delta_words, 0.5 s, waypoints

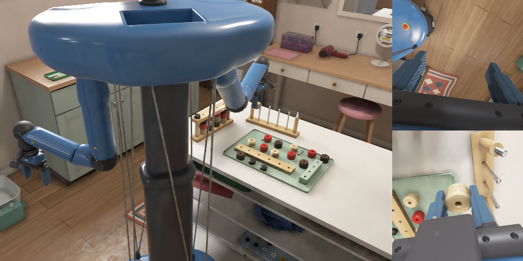R 327 819 1622, 0 100 0, 58 0 82, 38. L -623 904 1103, 0 100 0, -90 0 43, 94. Base. Camera 1768, 1 52 86, 100 -2 0

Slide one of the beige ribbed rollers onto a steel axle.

R right 36 up 3 away 59 tipaway 0 close 10 L right 0 B500500500
